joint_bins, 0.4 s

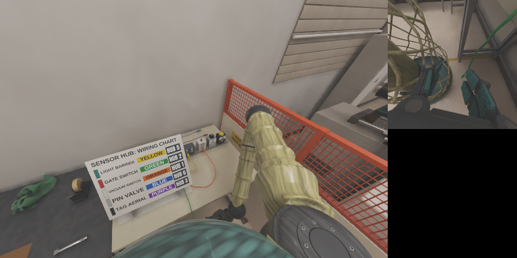R joints 87 39 6 132 -60 35 122, 262 -182 764, 6 66 -75, 93 -31 -19, 55. Torso joints 819. Base. Camera 127 -37 1677, 69 -32 -65, -42 -91 0

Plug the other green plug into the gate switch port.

122 134 133 122 115 124 140 132 127 128 128 128
